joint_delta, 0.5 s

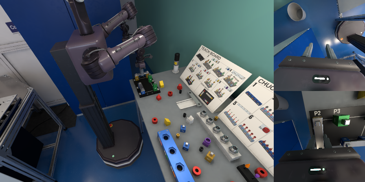R joints 103 -14 -113 88 -64 14 11, 366 134 70, 0 0 -100, 2 -100 0, 27. L joints 115 3 106 108 65 18 -48, 323 534 142, -1 0 -100, -43 -90 0, 46. Torso joints 791. Base. Camera 180 -795 707, 10 74 -66, 97 -22 -11

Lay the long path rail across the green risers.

R502500502500498502500513 B500500500
